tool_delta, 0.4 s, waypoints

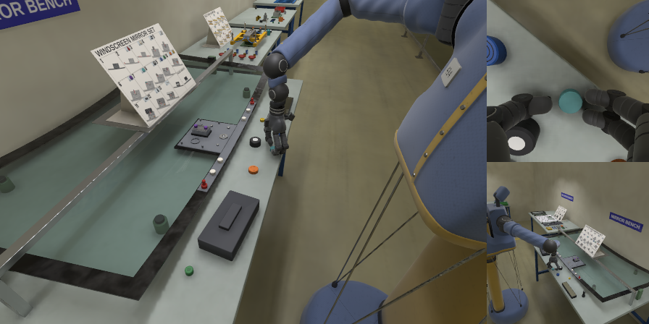R 134 690 943, 0 100 0, 33 0 -94, 41, tips 0 -32 159, 15 31 160, -15 31 160. Base. Camera 701, 0 63 78, 100 0 0

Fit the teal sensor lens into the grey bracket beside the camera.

R501500503500500500497t500502500i500498500m500498500 B500500500
